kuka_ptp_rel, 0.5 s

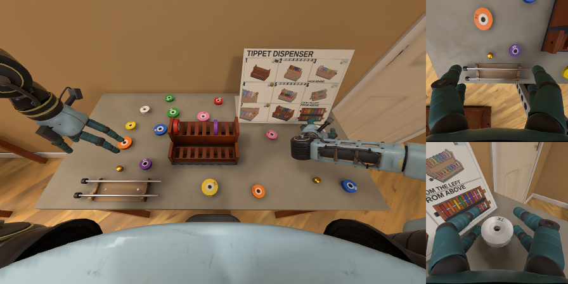R joints 83 67 -124 114 1 -91 -142, 492 -459 54, 61 -73 -31, -77 -64 0, 54, tips 19 -35 131, 19 35 131, -19 36 131, -19 -36 131. L joints 22 107 -13 132 -72 87 -53, 330 340 191, 0 0 -100, 0 -100 0, 112, tips 19 66 131, 19 -66 131, -19 -66 131, -19 66 131. Torso joints 704. Base. Head 0 58. Camera 121 0 539, 53 0 -85, 0 -100 0

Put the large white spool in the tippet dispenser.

R: PTP_REL {A1 4.91, A2 1.70, A3 8.08, A4 11.72, A5 14.68, A6 -2.60, A7 -2.43}
R: GRIP(53.9)
R: SET_middle({middle_x 0.0, middle_y -1.3, middle_z -1.0})
R: SET_ring({ring_x 0.0, ring_y 1.2, ring_z 0.1})
L: PTP_REL {A1 -0.12, A2 -0.07, A3 0.11, A4 -0.04, A5 -0.04, A6 0.05, A7 0.02}
